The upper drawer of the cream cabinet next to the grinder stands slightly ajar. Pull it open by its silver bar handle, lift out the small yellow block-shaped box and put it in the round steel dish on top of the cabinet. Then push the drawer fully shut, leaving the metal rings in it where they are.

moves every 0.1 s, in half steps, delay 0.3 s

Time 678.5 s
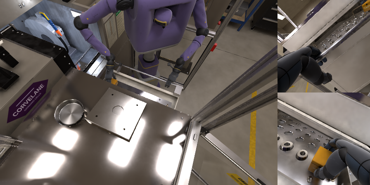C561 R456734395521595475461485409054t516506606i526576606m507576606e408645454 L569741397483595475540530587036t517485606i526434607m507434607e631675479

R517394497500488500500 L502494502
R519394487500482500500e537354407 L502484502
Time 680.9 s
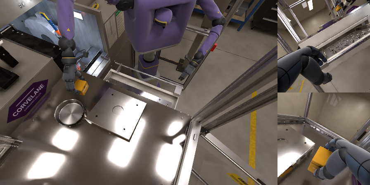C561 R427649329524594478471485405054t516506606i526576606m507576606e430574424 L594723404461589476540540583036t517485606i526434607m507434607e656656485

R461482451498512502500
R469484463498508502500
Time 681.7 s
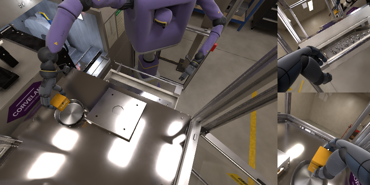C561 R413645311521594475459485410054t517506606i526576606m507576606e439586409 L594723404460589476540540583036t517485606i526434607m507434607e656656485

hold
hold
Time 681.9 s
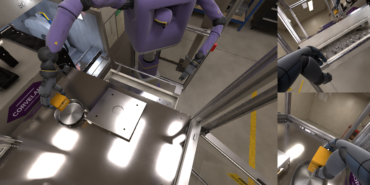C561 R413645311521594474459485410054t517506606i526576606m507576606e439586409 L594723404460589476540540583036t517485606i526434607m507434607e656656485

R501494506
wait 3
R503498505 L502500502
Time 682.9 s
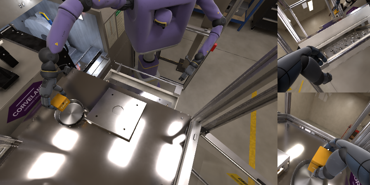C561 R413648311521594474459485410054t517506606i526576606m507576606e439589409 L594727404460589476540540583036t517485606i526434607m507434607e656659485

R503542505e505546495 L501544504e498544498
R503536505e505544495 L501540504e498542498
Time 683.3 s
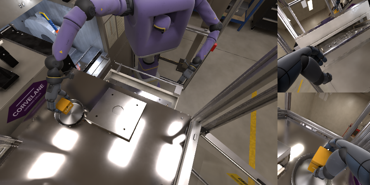C561 R413660311521594475459485410054t517506606i526576606m507576606e440599408 L594738404460589476540540583036t517485606i526434607m507434607e656670485

Re507520497 L502508502
hold
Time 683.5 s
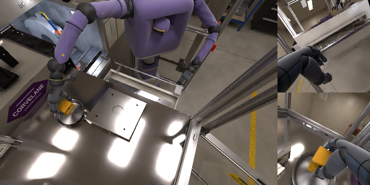C561 R413664311521594474459485410054t517506606i526576606m507576606e440603408 L594742404460589476540540583036t517485606i526434607m507434607e656674485

R503494507
hold
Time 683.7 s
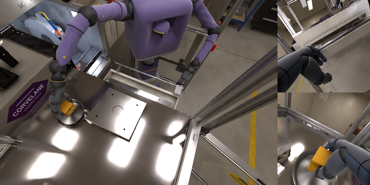C561 R413665311521594474459485410054t517506606i526576606m507576606e441605408 L594743404460589476540540583036t517485606i526434607m507434607e657676485

hold
R501496504
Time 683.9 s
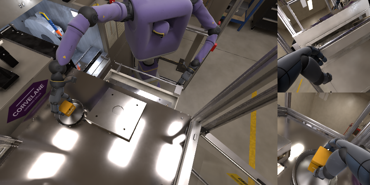C561 R413664311520594474459485410054t517506606i526576606m507576606e441605408 L594743404460589476540540583036t517485606i526434607m507434607e657676485

R501500504
R501504504
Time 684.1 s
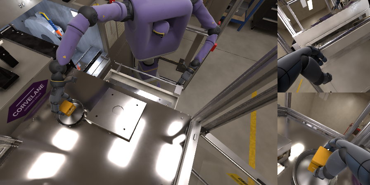C561 R413665311521594474459485410054t517506606i526576606m507576606e441605408 L594743404460589476540540583036t517485606i526434607m507434607e657676485

R501506504
R501506504
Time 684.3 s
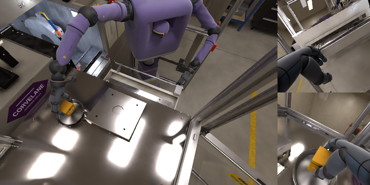C561 R413665311521594474459485410054t517506606i526576606m507576606e441605408 L594743404460589476540540583036t517485606i526434607m507434607e657676485

R503506505
R503504505
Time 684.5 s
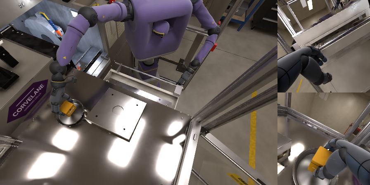C561 R413666311521594474459485410054t517506606i526576606m507576606e440606408 L594743404460589476540540583036t517485606i526434607m507434607e657676485

R503504505
R501504506
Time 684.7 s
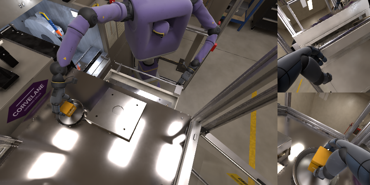C561 R413668311521594474459485410054t517506606i526576606m507576606e440607408 L594743404460589476540540583036t517485606i526434607m507434607e657676485

R501506506
R501506504
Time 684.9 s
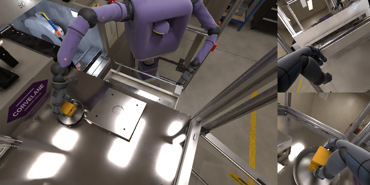C561 R413669311521594474459485410054t517506606i526576606m507576606e440607408 L594743404460589476540540583036t517485606i526434607m507434607e657676485

R501506504
R501504504
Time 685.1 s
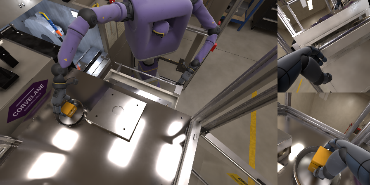C561 R413670311521594474459485410054t517506606i526576606m507576606e440608408 L594743404460589476540540583036t517485606i526434607m507434607e657676485

R503504505
R503504505
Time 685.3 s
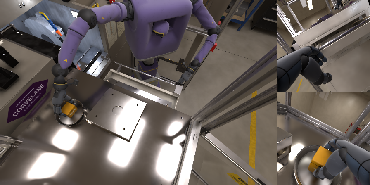C561 R413671311521594474459485410054t517506606i526576606m507576606e439608408 L594743404460589476540540583036t517485606i526434607m507434607e657676485

R501506506
R501506506
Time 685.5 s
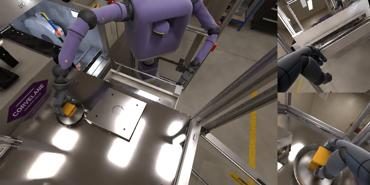C561 R413672311521594474459485410054t517506606i526576606m507576606e439609408 L594743404460589476540540583036t517485606i526434607m507434607e657676485

R501506504
R501494504t503535492
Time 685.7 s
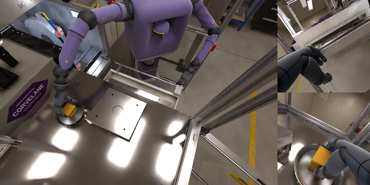C561 R413674311521594474459485410054t517506606i526576606m507576606e439610408 L594743404460589476540540583036t517485606i526434607m507434607e657676485

hold
hold
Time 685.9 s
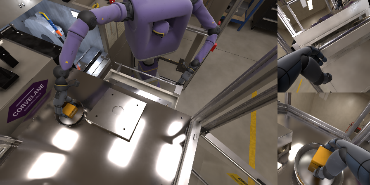C561 R413674311521594474459484410054t517506606i526576606m507576606e439610407 L594743404460589476540540583036t517485606i526434607m507434607e657676485

hold
hold
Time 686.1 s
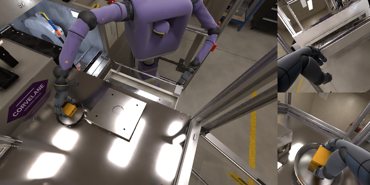C561 R413674311521594475459485410054t517506606i526576606m507576606e439610407 L594743404460589476540540583036t517485606i526434607m507434607e657676485

hold
R503496505t502524497i500483497m500491499
Rt500506500i500496500m500498500
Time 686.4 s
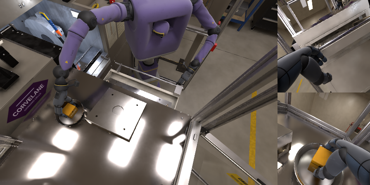C561 R413674311521594474459485410054t517506606i526576606m507576606e439610407 L594743404460589476540540583036t517485606i526434607m507434607e657676485

Rt500498500i500502500m500502500
Rt500497500i500504500m500504500
Rt500492499i500506500m500506500
Rt500485499i500514500m500513500
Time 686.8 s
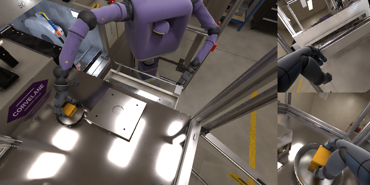C561 R413674311521594474459485410057t517504606i526577606m507577606e439610407 L594743404460589476540540583036t517485606i526434607m507434607e657676485

Rt500490499i500510500m500508500
Rt500496500i500503500m500503500
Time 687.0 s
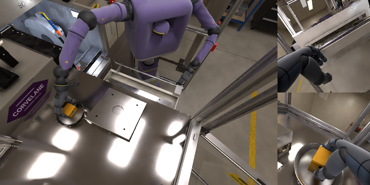C561 R413674311521594474459485410062t517502606i526580606m507580606e439610407 L594743404460589476540540583036t517485606i526434607m507434607e657676485

R501492504
R502476502t500502501
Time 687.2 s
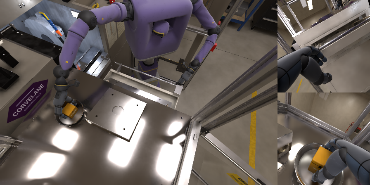C561 R413674311521594474459485410080t517492605i526588607m507588607e439610408 L594743404460589476540540583036t517485606i526434607m507434607e657676485

R502454502
R502426502
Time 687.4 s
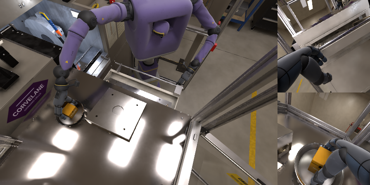C561 R413673311521594474459485410079t517493605i526587607m507587607e439610408 L594743404460589476540540583036t517485606i526434607m507434607e657676485

R508412512
R523418539500494500500
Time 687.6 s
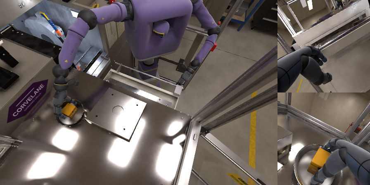C561 R413669311521594474459485410077t517493606i526586607m507586607e440608408 L594743404460589476540540583036t517485606i526434607m507434607e657676485

R535442568498488500500
R545472589498484500500
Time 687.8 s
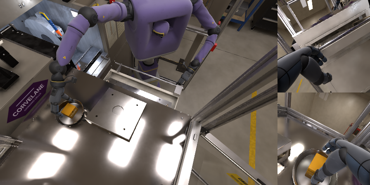C561 R414658312521594474459484410076t517494606i526586607m507586607e442603409 L594743404460589476540540583036t517485606i526434607m507434607e657676485

R550496598500482500500 L498498502
R553508600500482500500 L496498491498498498500
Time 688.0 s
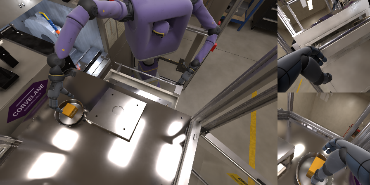C561 R418653320522594474464484408076t517494606i526586607m507586607e441593416 L594743404460589476540540583036t517485606i526434607m507434607e657676485

R554510599500482500500 L490498478499494496500
R554510597500482500500 L484498466499492496500
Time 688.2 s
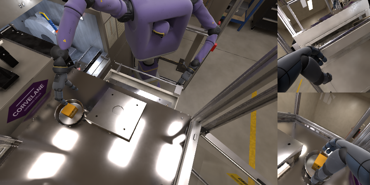C561 R423654328523594475468483407076t517494606i526586607m507586607e437586425 L594743404460589476540540583036t517485606i526434607m507434607e656676485

R552510598500482500500 L478496455497490493500
R551508600500482500500 L475498442496488491500
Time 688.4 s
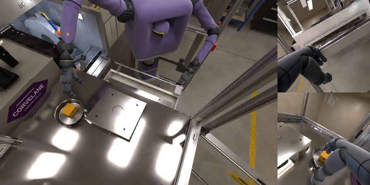C561 R428655338524594476474483405076t517494606i526586607m507586607e432583435 L593743401462589475539540583036t517485606i526434607m507434607e655677484

R550510596500482500500 L465496422498486489500
R550514588500482500500 L461496411498484489500m500496500
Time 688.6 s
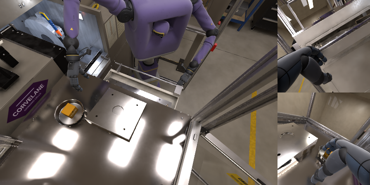C561 R434656349526594477481482404076t517494606i526586607m507586607e429581443 L591743398465590472537540584033t517485606i526436607m507436607e652680483

R548518585500482498500 L459496408498484487500
R550524586500482498500 L461496411498484487500i500496500m500495500
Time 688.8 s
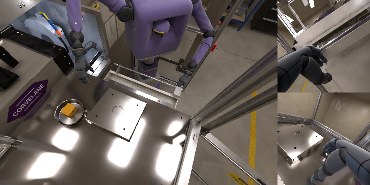C561 R440657360527594478487481403076t517494606i526586607m507586607e426581452 L588744391470590469534541585032t517485606i526437607m507437607e647684479

R555534582500482500500 L462496415498484487500m500496500
R557552573500482500500 L465496420498484489500i500497500m500498500
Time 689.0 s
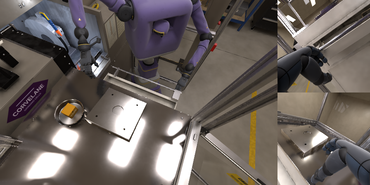C561 R445659369528594480493481402076t517494606i526586607m507586607e423581460 L584744382475591466530541586033t517485606i526437607m507436607e639687475

R555568560500482500500 L468496424498484489500i500497500
R551582541500486500500e453570478 L473496433500486490500
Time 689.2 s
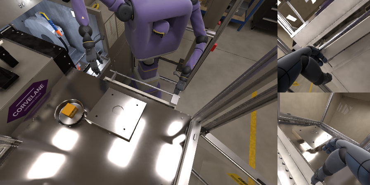C561 R451663378530594481500480402076t517494606i526586607m507586607e420584466 L580744373481591463527541587035t517485606i526435607m507435607e631689469

R546592526500488500500e455580458 L477496444500488492500
R545596517500488500500 L482498458
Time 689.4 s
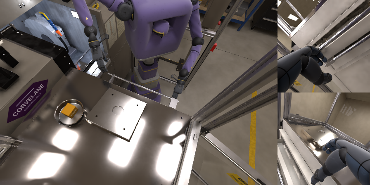C561 R457670385531594483506480402076t517494606i526586607m507586607e415590467 L577744365486591461524541588035t517485606i526435607m507435607e621689464

R544596517500488500500 L486498469
R542590517500490500500 L488496477e466470469
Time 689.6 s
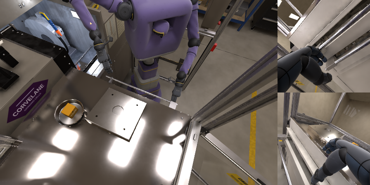C561 R463683388532594484511480403076t517494606i526586607m507586607e410599463 L574744358491591460521541589036t517485606i526434607m507434607e614688460

R538578516500492502500 L490496480
R528560512500494502500 L490496480
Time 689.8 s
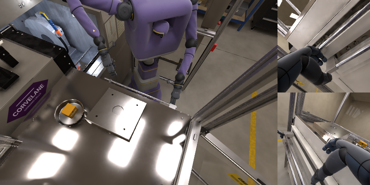C561 R467691389532593485515480403076t517494606i526586607m507586607e406609458 L573744356491591460521541589036t517485606i526434607m507434607e609686458

R517540507500496500500 L491496484
R507516506
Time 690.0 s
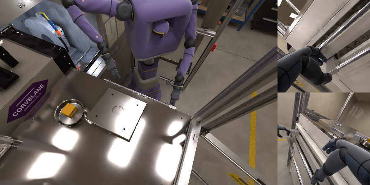C561 R471700390533594486518480404076t517494606i526586607m507586607e404618452 L572744354492591460521541589036t517485606i526434607m507434607e605683455

R502502500 L495494493
R500498498 Li500496500
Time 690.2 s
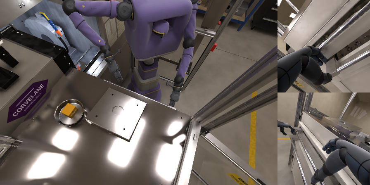C561 R473704391533594487520479404076t517494606i526586607m507586607e404623450 L571744352491591459521542588035t517485606i526435607m507435607e602682453

Li500495500
L495496495
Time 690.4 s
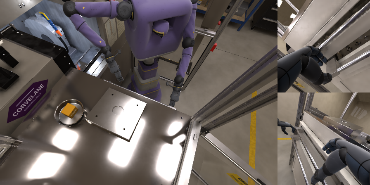C561 R473705391533594487520479404076t517494606i526586607m507586607e404623449 L571744352491591459521542588034t517485606i526436607m507436607e601682453

Li500494500
R501500496 Li500493500
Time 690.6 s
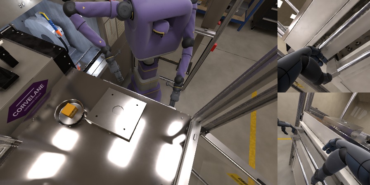C561 R473705391533594487520479404076t517494606i526586607m507586607e404623449 L572744352491591458521542588033t517485606i526436607m507436607e601681453

R499502494
R499502494 Li500492500
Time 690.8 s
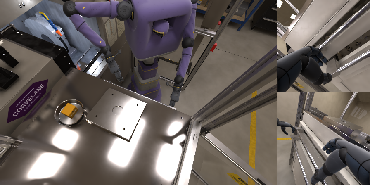C561 R473705391533594487520479404076t517494606i526586607m507586607e404623449 L572744352491590458521543588033t517485606i526436607m507436607e601682453

hold
Li500491499
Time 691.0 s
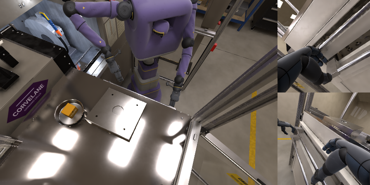C561 R473705390533594487520479404076t517494606i526586607m507586607e404624449 L572744352491590458521543588034t517485606i526436607m507436607e601682453

hold
R500500500t500503500i500496500m500496500 Lt500504500i500487499m500495500
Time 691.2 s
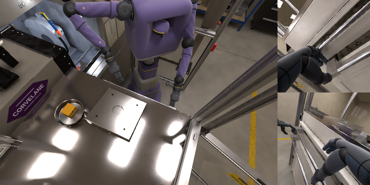C561 R473705390533594487520480404076t517494606i526586607m507586607e404624449 L572744352491590458521543588034t517485606i526436606m507436606e601682453

R498512508498504502500t500510500i500488500m500488500 L496490499t500516500i500474497m500483500
R498528518496508501500t500510500 L499486506t500517500i500469496m500482500
R498548532494512501500i500488500m500488500 L503480517i500470495
R497566546491516502500t500505499i500489500m500489500 L507472528i500476494e566506517
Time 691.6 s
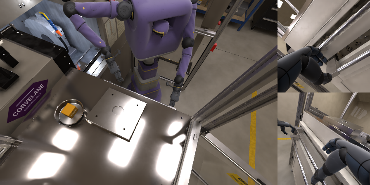C561 R473706390532594486519479404074t517495606i526584607m507584607e404624449 L572744352492591458521542588037t517487606i526434606m507434606e602682454

R494580558489518504500t500508499i500495500m500495500 L512466541i500480495e578506526
R495586564489520504500t500510500i500495500m500495500 L522468553i500492498
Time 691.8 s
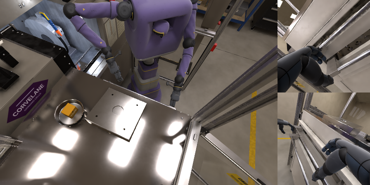C561 R473710392532593484516478404057t517503607i526576607m507576607e404628448 L572744353492591459521542588063t516499606i526421606m507421606e607684455

R497586565489520504500t500506500i500495499m500497499 L527468558i500504501
R498588563489522504500t500501500i500497500m500497500 L525468556i500507502
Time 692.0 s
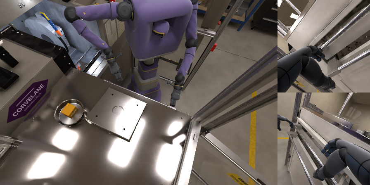C561 R472718397530593478510475404049t517505606i526570607m507570607e405634444 L573740356492591460521541589076t517502606i526411605m507411605e615685458

R495592556489520502500t500505499i500495499m500497499 L521472547i500506502
R494594548491516502500t501517497i500488497m500494499 L519476538i500503501
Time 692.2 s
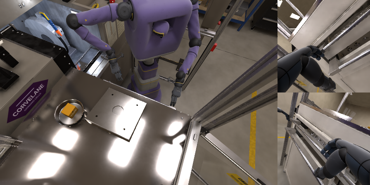C561 R471728404527592473503471404041t517512606i526568607m507568607e407644439 L575737362492591460521541589078t516503606i526409605m507409605e624686462

R494598529493512503500t500503500i500498500m500499500 L514482529
R494600509t500498501i500503501m500503501 L510488522
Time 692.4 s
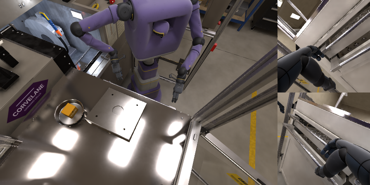C561 R471738410524591467496467406038t517512606i526566606m507566606e411656436 L578734367492591460521541589072t517503606i526415606m507415606e629687466

R491586486 L505492513
R486566469t500495500
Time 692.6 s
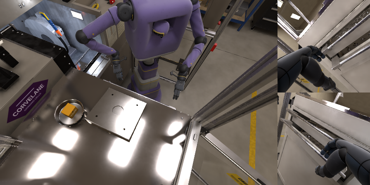C561 R471748414522590463491464407025t517521605i526561605m507561605e416666435 L580732371492591460521541589071t517503606i526417606m507417606e633686469

R480536457e515510487
R479512453
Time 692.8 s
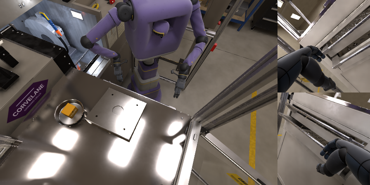C561 R470759414521590462490463408031t517517606i526564606m507564606e419673435 L580731373492591460521541589071t517503606i526417606m507417606e634686470

R484500460
R486496469
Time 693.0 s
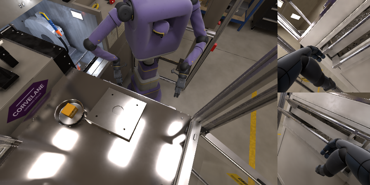C561 R468766410521590462490463408035t517515606i526566607m507566607e421675434 L581731373492591460521540589071t517503606i526417606m507417606e634686470

R483492464
R483494462 L498498500
